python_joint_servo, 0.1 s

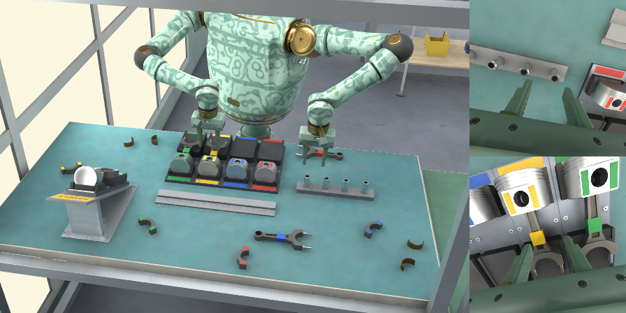R joints 76 6 -98 100 102 -101 -81, 338 43 89, 0 0 -100, 48 -88 0, 50. L joints 29 105 -60 136 92 -66 88, 236 417 124, 0 -1 -100, 49 -87 1, 50. Torso joints 399. Base. Camera 1540 1127 1152, -64 -51 -57, -63 78 1
right.servo_j([1.334, 0.102, -1.715, 1.747, 1.775, -1.754, -1.411])
right.gripper.move(0.050)
left.servo_j([0.511, 1.835, -1.047, 2.378, 1.608, -1.150, 1.528])
left.gripper.move(0.050)
torso.move(0.399)
base.move(0.000, 0.000, 0.000)

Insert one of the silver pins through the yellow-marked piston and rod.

right.servo_j([1.379, 0.245, -1.695, 1.844, 1.814, -1.761, -1.419])
left.servo_j([0.517, 1.951, -1.184, 2.289, 1.617, -0.943, 1.263])
